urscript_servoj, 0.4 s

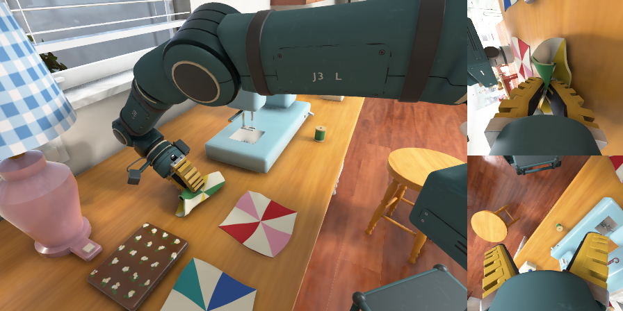R joints -28 30 4 107 -23 56 47, 464 21 314, 0 0 -100, 0 100 0, 87. L joints 48 73 11 46 -18 103 -89, 437 487 31, -57 -57 -60, 56 26 -78, 1. Torso joints 117. Camera -21 513 402, 81 -21 -54, -28 -96 -4
servoj([-0.4848, 0.5218, 0.0700, 1.8657, -0.4022, 0.9831, 0.8120]) # right
rq_move(1) # right
servoj([0.8317, 1.2684, 0.1946, 0.7974, -0.3087, 1.7978, -1.5447]) # left
rq_move(252) # left
set_torso([0.117])

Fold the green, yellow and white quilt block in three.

servoj([0.8329, 1.2901, 0.1953, 0.7544, -0.2980, 1.8253, -1.5395]) # left
